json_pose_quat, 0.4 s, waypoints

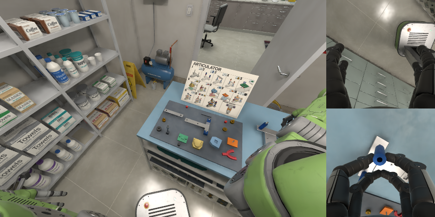R 324 -776 102, 0 -3 -100, -100 9 0, 13, tips 18 -16 145, 18 14 145, -18 5 145, -18 -4 145. L 202 461 87, 0 0 -100, 0 -100 0, 126, tips 18 74 147, 18 -74 147, -18 -74 147, -18 74 147. Base. Head -10 50. Camera 107 -16 697, 63 -11 -77, -17 -98 0
{"right": {"position": [0.324, -0.776, 0.102], "rotation": [0.011, 0.676, -0.737, 0.009], "gripper": 0.013, "thumb": [0.018, -0.016, 0.145], "index": [0.018, 0.014, 0.145], "middle": [-0.018, 0.005, 0.145], "ring": [-0.018, -0.004, 0.145]}, "left": {"position": [0.202, 0.461, 0.087], "rotation": [0.000, -1.000, 0.000, 0.001], "gripper": 0.126, "thumb": [0.018, 0.074, 0.147], "index": [0.018, -0.074, 0.147], "middle": [-0.018, -0.074, 0.147], "ring": [-0.018, 0.074, 0.147]}, "base": [0.000, 0.000, 0.000], "head": [-0.174, 0.877]}

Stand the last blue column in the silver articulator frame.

{"right": {"position": [0.324, -0.776, 0.064], "rotation": [0.011, 0.676, -0.737, 0.010], "gripper": 0.000, "thumb": [0.019, 0.014, 0.129], "index": [0.019, -0.027, 0.117], "middle": [-0.018, -0.034, 0.115], "ring": [-0.018, 0.034, 0.114]}}
